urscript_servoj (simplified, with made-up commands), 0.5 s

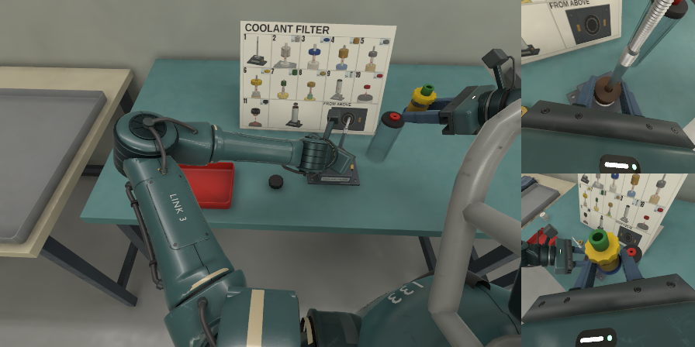R joints 83 52 -67 116 -104 54 20, 520 -90 1083, 57 60 -56, 72 -69 1, 43. L joints 103 36 -117 113 -139 36 71, 530 38 927, 61 -46 -64, -60 -80 0, 41. Torso joints 347. Base. Camera 34 207 1483, 60 4 -80, 6 -100 0
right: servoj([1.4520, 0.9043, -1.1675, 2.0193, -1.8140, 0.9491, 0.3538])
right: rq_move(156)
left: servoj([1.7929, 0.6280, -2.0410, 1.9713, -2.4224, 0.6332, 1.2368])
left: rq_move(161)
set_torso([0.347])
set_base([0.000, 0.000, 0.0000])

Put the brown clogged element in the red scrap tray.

right: servoj([1.4532, 0.9046, -1.1666, 2.0208, -1.8141, 0.9498, 0.3552])
right: rq_move(177)
left: servoj([1.9471, 0.6342, -2.0520, 1.9959, -2.2272, 0.6288, 1.1562])
left: rq_move(181)
